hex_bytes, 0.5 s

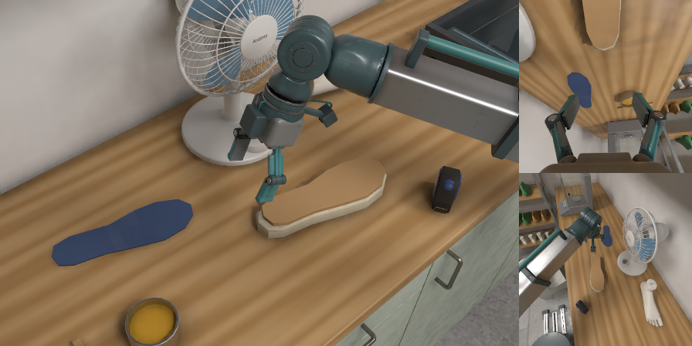R -12 656 587, -34 93 -17, 46 0 -89, 84. Base. Camera 811, 0 74 67, 100 -1 0

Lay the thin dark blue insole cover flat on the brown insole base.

3E362BB3381D80A850000800800800
